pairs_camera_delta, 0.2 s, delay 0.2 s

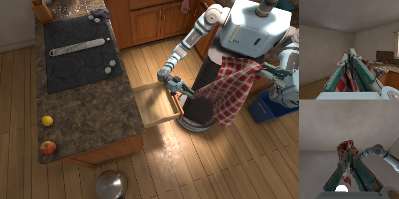R 223 -21 867, 63 54 -56, 78 -41 48, 2. L 349 -88 504, -92 -37 -10, 29 -86 43, 3. Camera 1970, 0 -44 -90

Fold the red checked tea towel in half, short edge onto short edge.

R: position x=-5 y=-2 z=+2 rotation rx=+4.5 ry=-2.5 rz=+0.6 grip=-2 | L: position x=+0 y=+0 z=+0 rotation rx=+0.0 ry=-0.2 rz=+0.1 grip=-3
